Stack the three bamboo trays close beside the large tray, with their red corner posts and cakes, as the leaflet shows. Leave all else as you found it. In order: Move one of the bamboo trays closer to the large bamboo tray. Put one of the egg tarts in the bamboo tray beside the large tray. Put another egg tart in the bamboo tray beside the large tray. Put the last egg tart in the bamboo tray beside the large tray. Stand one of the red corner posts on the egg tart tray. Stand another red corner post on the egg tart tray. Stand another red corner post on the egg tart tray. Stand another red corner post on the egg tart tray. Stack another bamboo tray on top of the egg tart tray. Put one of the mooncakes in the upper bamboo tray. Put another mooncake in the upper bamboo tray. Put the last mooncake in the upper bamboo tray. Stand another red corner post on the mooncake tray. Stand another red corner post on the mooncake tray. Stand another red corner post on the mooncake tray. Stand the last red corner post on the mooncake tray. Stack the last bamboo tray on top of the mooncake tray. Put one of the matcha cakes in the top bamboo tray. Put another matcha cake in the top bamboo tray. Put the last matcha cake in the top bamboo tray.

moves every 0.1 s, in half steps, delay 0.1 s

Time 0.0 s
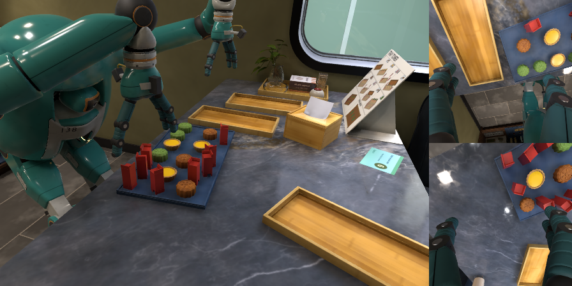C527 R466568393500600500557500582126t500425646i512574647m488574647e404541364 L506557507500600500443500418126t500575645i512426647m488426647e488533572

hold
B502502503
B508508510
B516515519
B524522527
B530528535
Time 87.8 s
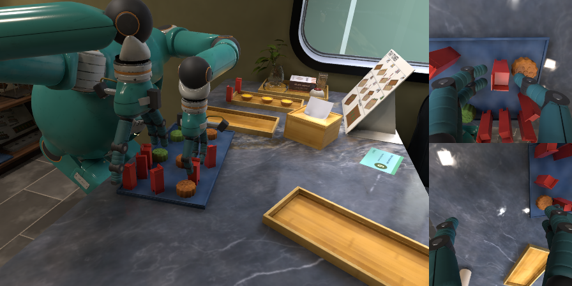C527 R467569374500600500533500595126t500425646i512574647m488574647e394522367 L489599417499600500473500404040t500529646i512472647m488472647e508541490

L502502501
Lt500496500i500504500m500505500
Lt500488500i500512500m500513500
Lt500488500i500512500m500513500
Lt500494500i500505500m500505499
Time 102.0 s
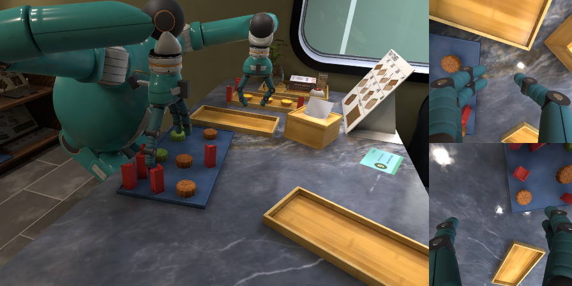C527 R478569389500600500532500595126t500425646i512574647m488574647e405521381 L532580486500600500599500484040t500529645i512471646m488472647e545528559

L457502438498532499500
L457500438500532500500
L455500437500532500500
L455500437500532500500
L455498437498534499500
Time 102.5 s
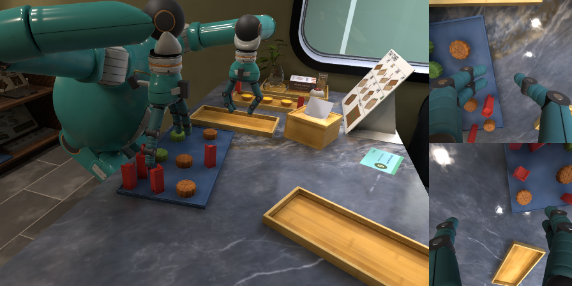C527 R478569389500600500532500595126t500425646i512574647m488574647e405521381 L520580469500600500589500455040t500529645i512472646m488472647e541529540

L455500437498534499500
L455500437500532500500m500501500
L455500437500532500500
L456500436497532501500
L456498436497532501500
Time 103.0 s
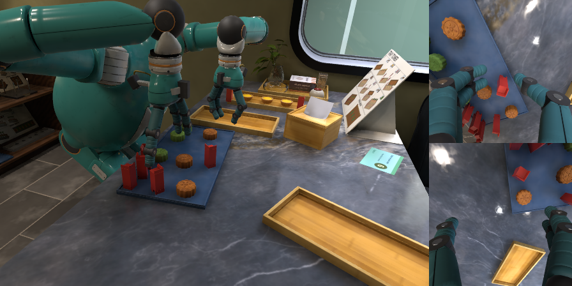C527 R478569389500600500532500595126t500425646i512574647m488574647e405521381 L508580452500600500571500430040t500529645i512472646m488473647e532529522

L457502438500532500500
L465520449500526500500
L476540463498518499500m500499500
L488546483498510499500
L496538494
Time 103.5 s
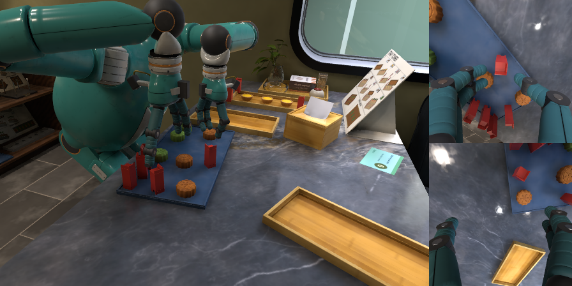C527 R478569389500600500532500595126t500425646i512574647m488574647e405521381 L500587440500600500555500416040t500529645i512472646m488472647e524533511

L498522499
L500508500
hold
hold
L500508500
L500516500500502500500
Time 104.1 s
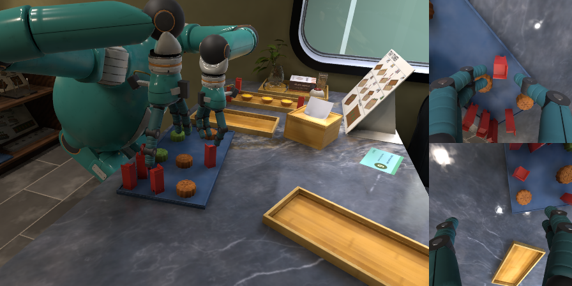C527 R478569389500600500532500595126t500425646i512574647m488574647e404521381 L500590440500600500555500416040t500529645i512472646m488472647e524535511

L500524500
L500528500
L500532500
L502530501
L502524501
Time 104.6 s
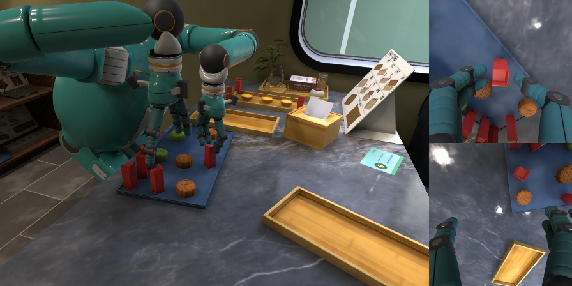C527 R478569389500600500532500595126t500425646i512574647m488574647e404521381 L500597440500600500554500416040t500529645i512472646m488472647e525539511

L500516500
hold
hold
Lt500496500i500504500m500505500
Lt500488500i500512500m500513500
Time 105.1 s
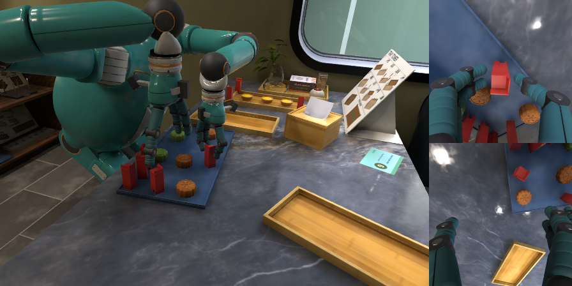C527 R478569389500600500532500595126t500425646i512574647m488574647e404521381 L500600440500600500554500416039t500529645i512472646m488473647e525540511

hold
Lt500489500i500512500m500508500
Lt500501500i500505500
Lt500495498i500504499m500506498
Lt500488495i500508496m500510496
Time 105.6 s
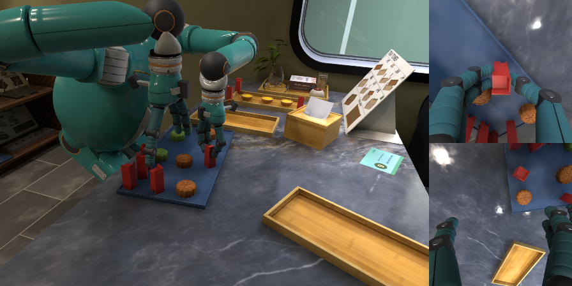C527 R478569389500600500532500595126t500425646i512574647m488574647e404521381 L500600440500600500554500416022t500521646i512482647m488483647e525540511

Lt500482493i500511495m500513495
hold
Lt500483493i500511496
hold
hold
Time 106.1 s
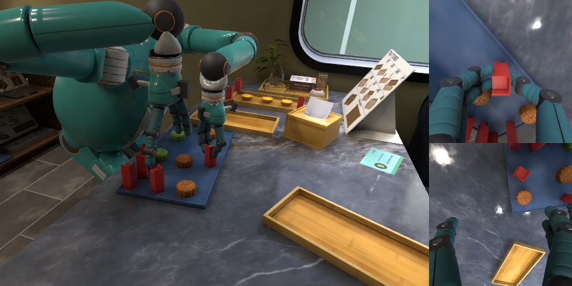C527 R478569389500600500532500595126t500425646i512574647m488574647e404521381 L500600440500600500554500416019t500519645i512482646m488483647e525540511

L498478499
L498454499
L498432499
L501420503
L510418516500492500500
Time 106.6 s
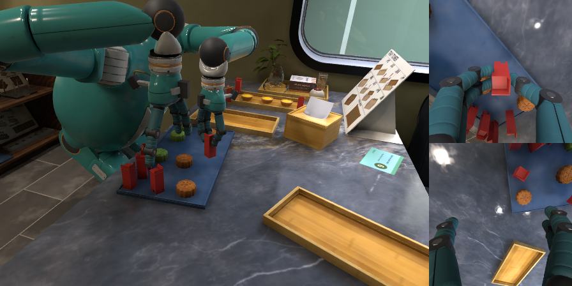C527 R478569389500600500532500595126t500425646i512574647m488574647e404521381 L500586440500600500554500416019t500519645i512482646m488483647e524533511

L523430534500484500500
L535458555500478500500
L543482571502472501500
L548496578502470501500
L550500579500470500500
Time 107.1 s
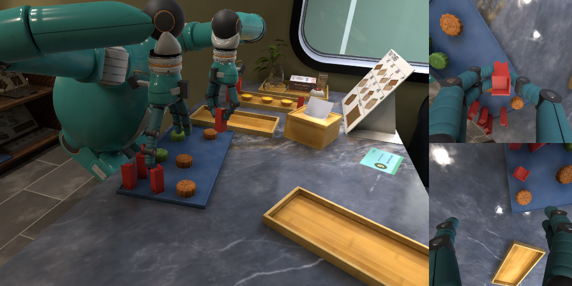C527 R478569389500600500532500595126t500425646i512574647m488574647e404521381 L510576455500600500571500430019t500519645i512482646m488483647e534527525

L550502579500468500500e539492582
L550500579502468501500
L550498579502468501500
L550498579502468501500
L547498580502470501500
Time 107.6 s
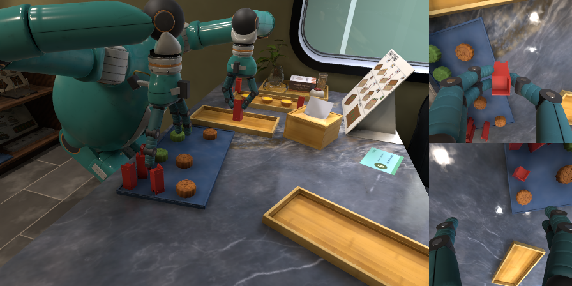C527 R478569389500600500532500595126t500425646i512574647m488574647e404521382 L523576477500600499589500454019t500519645i512482646m488483647e543526549

L547500581502470501500
L549500580500468500500
L550502579500468500500
L551502577500468500500
L551500577502468501500
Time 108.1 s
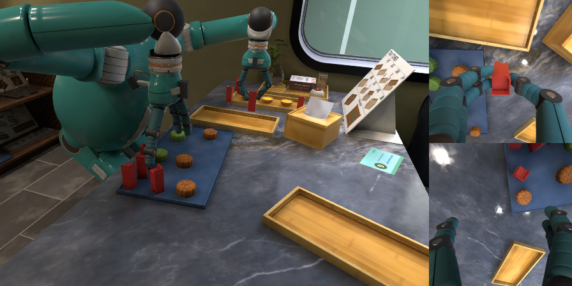C527 R478569389500600500532500595126t500425646i512574647m488574647e404521382 L537576499500600499598500482019t500519645i512482646m488483647e545527573

L548498578502470501500
L548500578500470500500
L551500577501468498500
L554502576503468499500e477494569
L555500572500470500500
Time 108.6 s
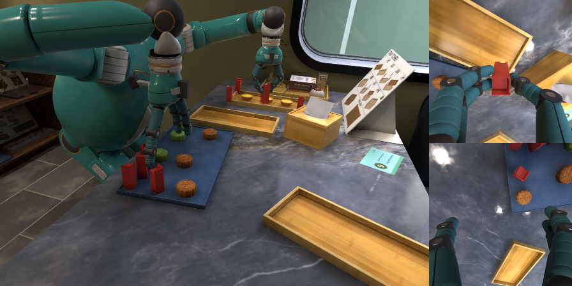C527 R478569389500600500532500595126t500425646i512574647m488574647e404521382 L550576520500600500599500512019t500519645i512482646m488483647e540527594

L556498571500470500500
L557500573500468500500t500486495i500510496m500511496
L555500572500468500500t500489496i500508497m500509497
L555500572501470498500
L557500573501470498500
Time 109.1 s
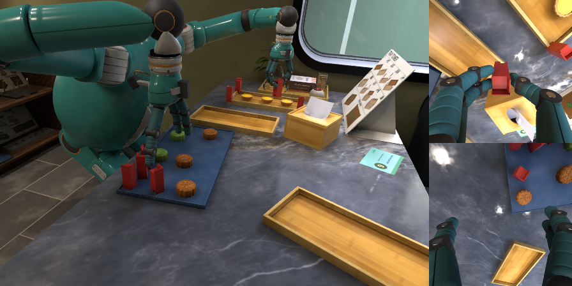C527 R478569389500600500532500595126t500425646i512574647m488574647e404521382 L566576540500600499592500540019t500519645i512482646m488483647e533528607

L557502573500468500500
L557500573500468500500
L555502572501468498500
L555500570501468498500
L556500571500468500500e494496508
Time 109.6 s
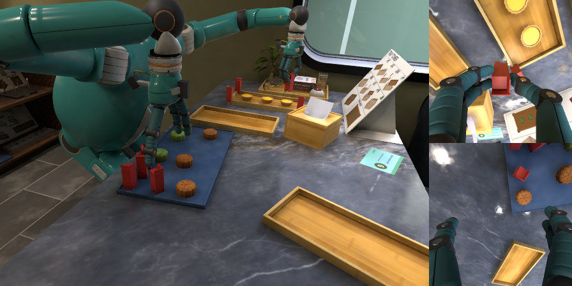C527 R478569389500600500532500595126t500425646i512574647m488574647e404521382 L581576560501600499575500566019t500519645i512482646m488483647e529529614

L558500572500470500500
L559498570501470498500
L558500572501468498500t500487496i500510497m500510497
L558500572501468498500t500485495i500511497m500512496
L554504572500470500500t500484494i500512496m500513495
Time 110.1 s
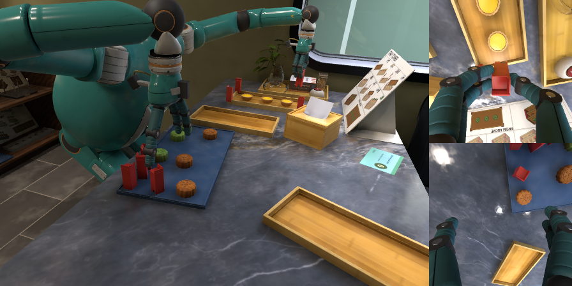C527 R478569389500600500532500595126t500425646i512574647m488574647e404521382 L597576580501600499553500585019t500519645i512482646m488483647e530529613

L547524562500474500500
L537548547501480498500
L521564529501488498500
L508566511t500487495i500510496m500511496
L502556501t500488496i500509497m500510497
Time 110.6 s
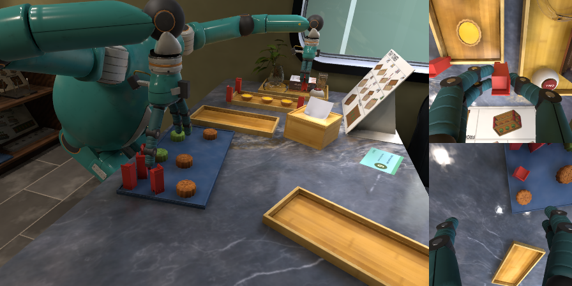C527 R478569389500600500532500595126t500425646i512574647m488574647e404521382 L605589591501600499539501592019t500519645i512482646m488483647e532535611

L500540500501500498500t500489496m500509497
L500522500
hold
hold
hold
L501504498
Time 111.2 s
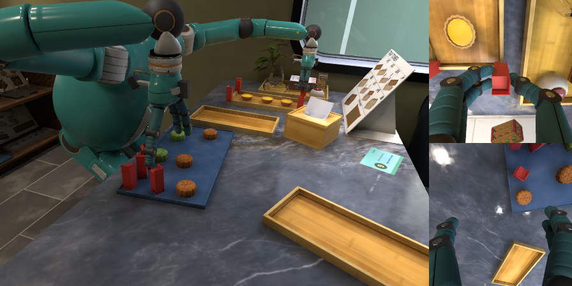C527 R478569389500600500532500595126t500425646i512574647m488574647e404521382 L605595591501600499539500592019t500519645i512482646m488483647e532536612

L501510498500498500500
L501512498
L501512498
L500510500
L500510500
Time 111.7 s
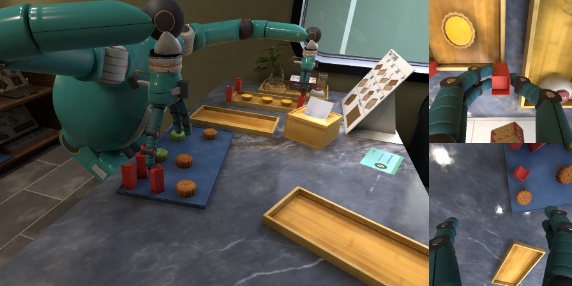C527 R478569389500600500532500595126t500425646i512574647m488574647e404521382 L605598590501600499538500592019t500519645i512482646m488483647e532538611

L502508501
L503506499
hold
hold
hold
L500500500t500494498i500504499m500505499
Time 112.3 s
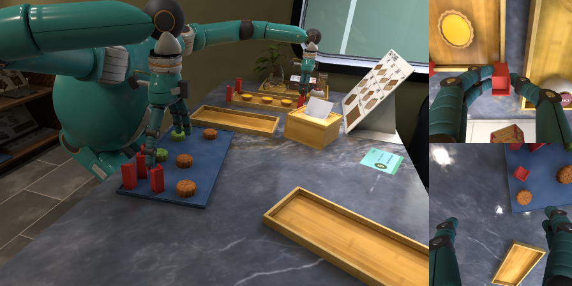C527 R478569389500600500532500595126t500425646i512574647m488574647e404521382 L605599590501600499538500592020t500520646i512482647m488482647e533538611

Lt500501500i500501500m500501500
Lt500502500i500498500m500499500
Lt500502500i500497500m500497500
Lt500503500i500496500m500496500
Lt500507500i500492500m500491500
Lt500508500i500492500m500490499
hold
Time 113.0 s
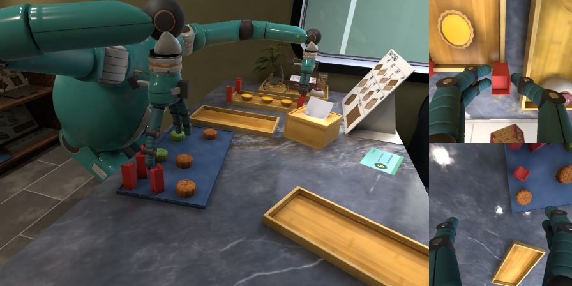C527 R478569389500600500532500595126t500425646i512574647m488574647e404521382 L605599590502600499538500592035t500527646i512475647m488475647e533538611

hold
Lm500499500
Li500499500
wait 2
L500478500
L500454500
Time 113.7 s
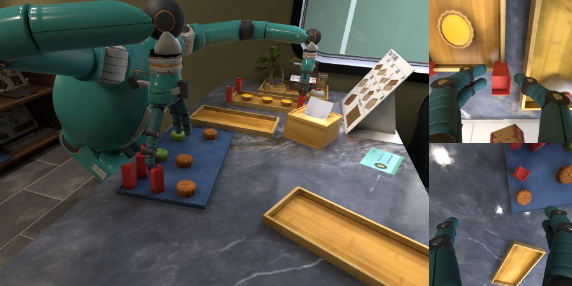C527 R478569389500600500532500595126t500425646i512574647m488574647e404521381 L605597590501600499538500592042t500530646i512471647m488471647e533538611

L496430498502500501500e499468493
L487420491501502503500t500504500i500496500m500496500
L462434479501500503500t500510500i500490500m500490500
L438458467t500503500i500497500m500496500
L423482462t500509500i500491500m500491500
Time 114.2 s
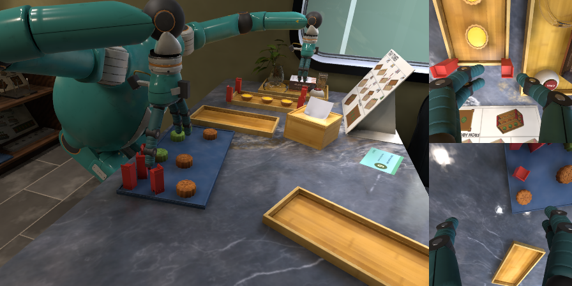C527 R478569389500600500532500595126t500425646i512574647m488574647e404521381 L598581586501600500538500592054t500536646i512465647m488465647e529530614

L417496456500498500500t500503500i500496500m500497500
L414502457t500512500i500488500m500489500
L413502459499498502500t500503500i500497500m500497500
L413500459t500510500i500490500m500490500
L414498457499498502500t500504500i500496500m500496500
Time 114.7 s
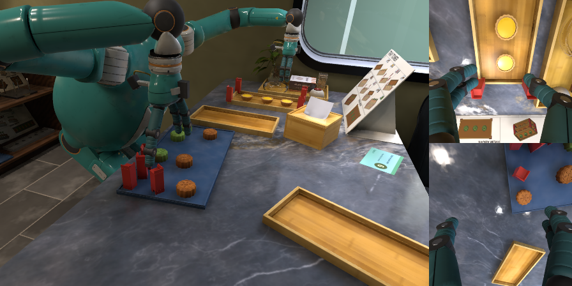C527 R478569389500600500532500595126t500425646i512574647m488574647e404521381 L575580575501600501537499593071t500545646i512457647m488457647e519527624

L415500455499496502500t500512500i500488500m500488500
L417502456t500504500i500496500m500496500
L417500456t500510500i500489500m500489500
L417498456499498502500t500503499i500497499m500497499
L421498461t500510499i500490499m500489499
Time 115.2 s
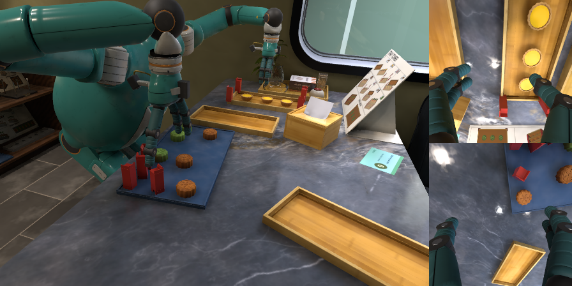C527 R478569389500600500532500595126t500425646i512574647m488574647e404521381 L552580563501600501534499594095t500556646i512444647m488445647e515525627

L429498467499498502500t500505500i500498500m500497500
L445500475t500510500i500490500m500490500
L462500481t500511501i500487501m500488501
L481500488t500519496i500477495m500478495
L493500496499500502500t500525488i500475488m500474488
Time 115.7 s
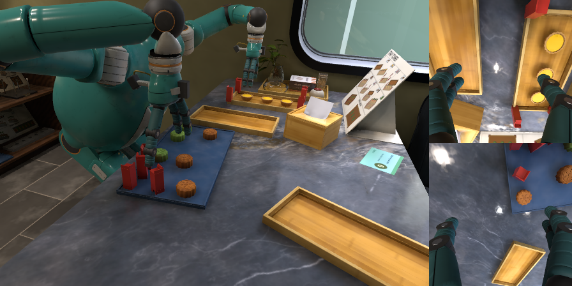C527 R478569389500600500532500595126t500425646i512574647m488574647e404521381 L539579556501600501534499594126t500572646i512427647m488428646e515525627

Lt500528482i500472483m500471483
Lt500522484i500479486
hold
Lt500504495
hold
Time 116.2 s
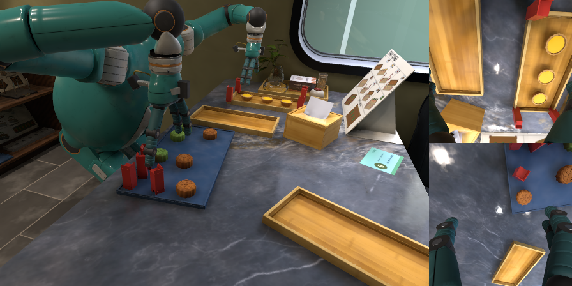C527 R478569389500600500532500595126t500425646i512574647m488574647e404521381 L538579556500600500534500594126t500601627i512400630m488400630e515525627

B499496500
Lt500501500 B498490500
B497483500
B496477500
L501500498 B496472500
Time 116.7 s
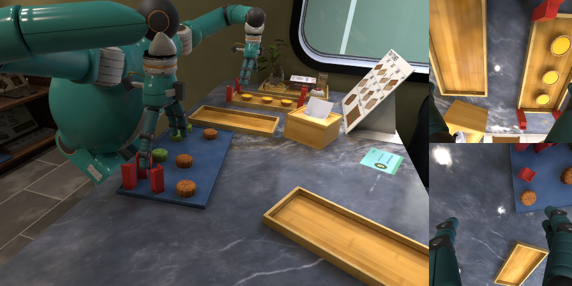C527 R475569383500600500532500595126t500425646i512574647m488574647e401521376 L535579551500600500533500594126t500601626i512400630m488400630e512525621

B495468500
B494466500
B494466500
B495468500
B496471499
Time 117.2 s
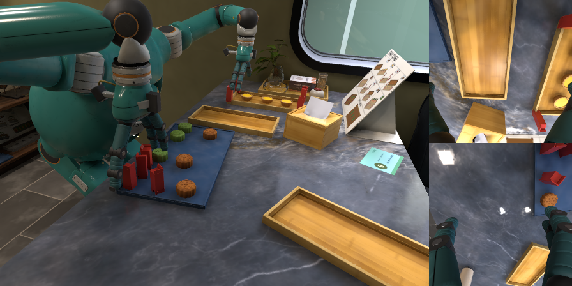C527 R467569369500600500532500595126t500425646i512574647m488574647e394521363 L527579536500600500533500594126t500601626i512400630m488400630e505525608

B496475499
B496480500
B498487500
B499494500
hold
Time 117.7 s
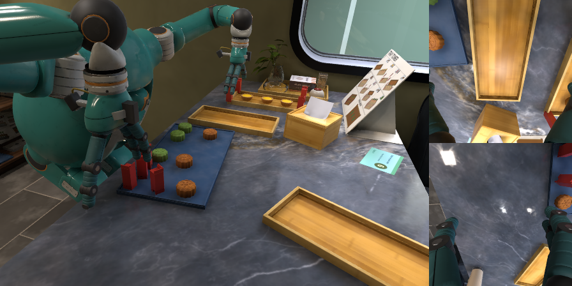C527 R461569358500600500533500595126t500425646i512574647m488574647e388521351 L522579526500600500534499594126t500601626i512400630m488399630e499525597

hold
hold
hold
L501516498
L501536498
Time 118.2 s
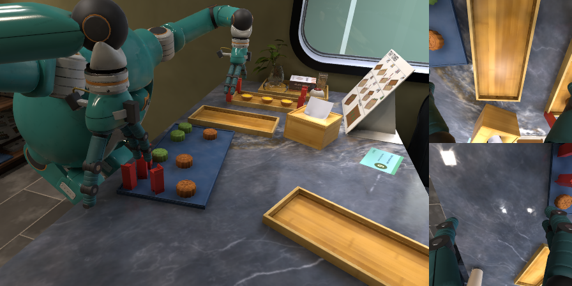C527 R461569359500600500533500595126t500425646i512574647m488574647e388521351 L523581526500600500534500594126t500601626i512400630m488399630e499525597

L498552499
L498562499
L500566500
L501564503
L499550502
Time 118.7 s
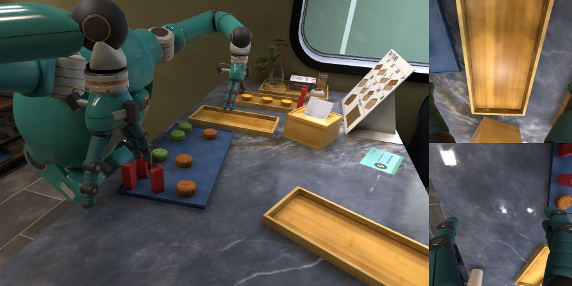C527 R461569359500600500533500595126t500425646i512574647m488574647e388521351 L522597526500600500534500594126t500601626i512400630m488399630e501529596

L498534499
L498516499
hold
hold
hold
hold
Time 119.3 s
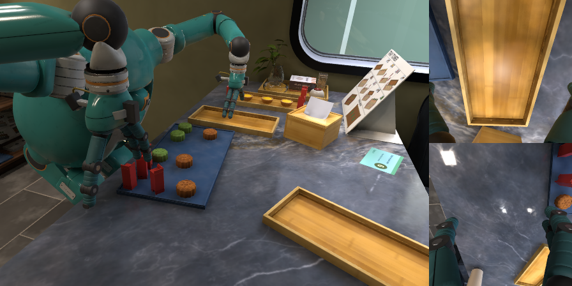C527 R461569359500600500533500595126t500425646i512574647m488574647e388521351 L522601526500600500534500594126t500601626i512400630m488399630e501530596

L502508501
L501518503
L501526503
L500532500i500501500m500501500
L500534500t500499501i500499500
L499534502i500499500
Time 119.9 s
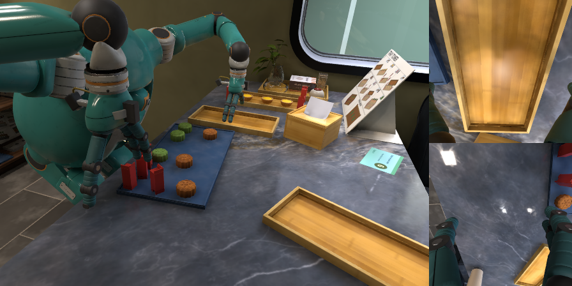C527 R461569359500600500533500595126t500425646i512574647m488574647e388521351 L522608526500600500534500594126t500601626i512401631m488401631e502532596

L500526500m500498499
L502518501
L502508501
hold
hold
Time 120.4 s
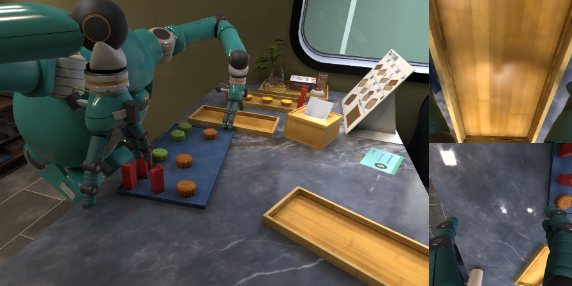C527 R461569359500600500533500595126t500425646i512574647m488574647e388521351 L522613526500600500534500594126t500600627i512399630m488400630e503534596

Lt500496503i500503501m500504502
Lt500488510i500512507m500512508
Lt500488510m500512508
Lt500488509i500511507m500512507
Lt500494504i500510506m500510506
Lt500499501i500501501m500509506
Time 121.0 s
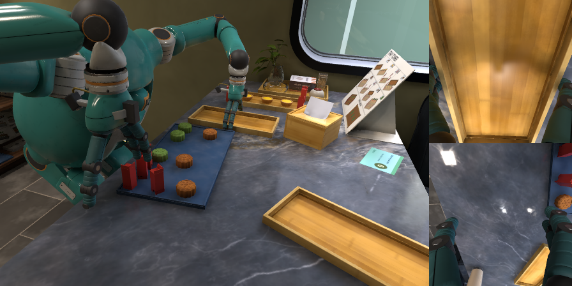C527 R461569359500600500533500595126t500425646i512574647m488574647e388521351 L522612526500600500534500594126t500589637i512410637m488410637e503534596

Lt500493504i500505503m500505503
Lt500483508i500513506m500512506
Lt500472511i500521509m500520508
Lt500471511i500523509m500522509
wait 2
L498486499
L498466499
L500444500
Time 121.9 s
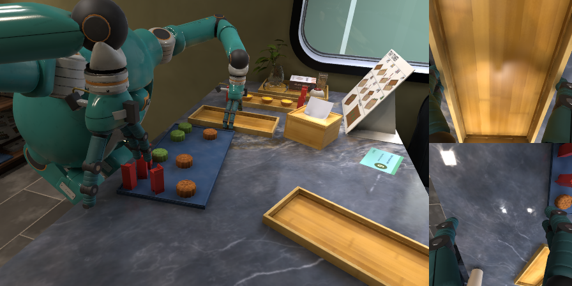C527 R462569359500600500533500595126t500425646i512574647m488574647e388521351 L522610526500600500534500594126t500587638i512412637m488412637e502533596

L499430502
L500424500
L502426501
L506430510
L510436521
